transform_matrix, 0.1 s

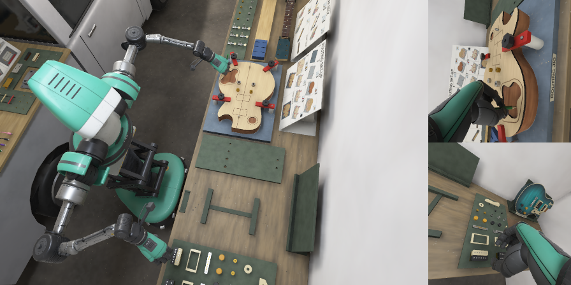R 453 -416 207, 0 0 -100, 91 -42 -1, 28, tips 15 25 124, 21 68 125, 4 69 125, -12 69 122, -27 71 109. L 490 557 94, 27 49 -83, -82 57 7, 0, tips 22 -40 125, 22 -46 121, 6 -39 63, -12 -31 63, -21 -38 54. Base. Camera 744 -434 1303, -16 40 -90, 97 22 -8
right matrix: 0.422 0.907 -0.003 0.453 0.907 -0.422 0.005 -0.416 0.003 -0.005 -1.000 0.207; gripper: 0.028; thumb: 0.015 0.025 0.124; index: 0.021 0.068 0.125; middle: 0.004 0.069 0.125; ring: -0.012 0.069 0.122; little: -0.027 0.071 0.109
left matrix: -0.504 -0.821 0.270 0.490 -0.665 0.567 0.486 0.557 -0.552 0.066 -0.831 0.094; gripper: 0.000; thumb: 0.022 -0.040 0.125; index: 0.022 -0.046 0.121; middle: 0.006 -0.039 0.063; ring: -0.012 -0.031 0.063; little: -0.021 -0.038 0.054
base: 0.000 0.000 0.000

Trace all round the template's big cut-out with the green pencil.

right thumb: 0.015 0.025 0.125; ring: -0.012 0.070 0.122; little: -0.028 0.072 0.109
left matrix: -0.505 -0.821 0.268 0.491 -0.648 0.565 0.511 0.549 -0.571 0.084 -0.817 0.093; thumb: 0.025 -0.049 0.122; index: 0.021 -0.041 0.119; middle: 0.005 -0.037 0.065; ring: -0.011 -0.032 0.062; little: -0.021 -0.037 0.055
